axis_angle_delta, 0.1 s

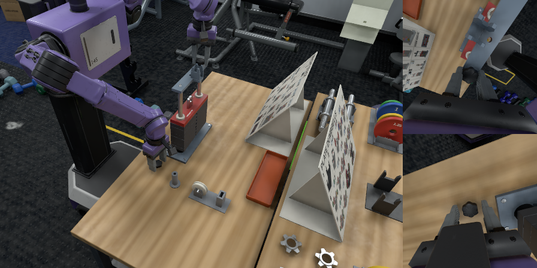R 481 -193 758, 0 0 -100, 12 99 0, 50. L 519 64 1080, 0 0 -100, -95 -31 0, 32. Base. Camera 923 -804 1631, -29 66 -69, 90 44 5

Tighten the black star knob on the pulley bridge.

right position: 0.0 0.0 0.0
left position: 0.0 0.0 -0.1; rotation: 0.00 0.00 -1.00 5.5; gripper: 2.7
base: 0.0 0.0 0.0
